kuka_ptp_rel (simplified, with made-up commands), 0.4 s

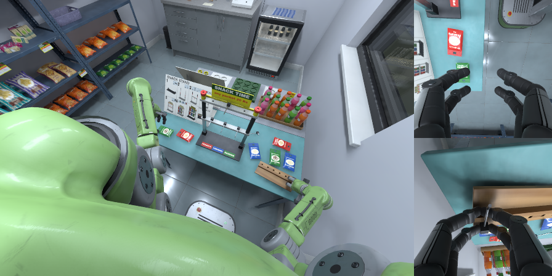R joints 33 -18 38 60 39 -68 -108, 485 -369 59, 49 3 -87, 4 100 6, 0, tips 19 -8 144, 18 3 141, -18 15 147, -18 -11 144. L joints 39 -18 83 44 54 -140 15, 405 462 288, 0 0 -100, -100 0 0, 45, tips 18 31 146, 18 -30 146, -18 -30 146, -18 30 146. Torso joints 835. Base. Camera 95 27 916, 47 21 -86, 40 -92 0

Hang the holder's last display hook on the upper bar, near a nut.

R: PTP_REL {A1 -1.53, A2 0.14, A3 -0.97, A4 -0.31, A5 -3.27, A6 3.06, A7 1.33}
L: GRIP(45.1)
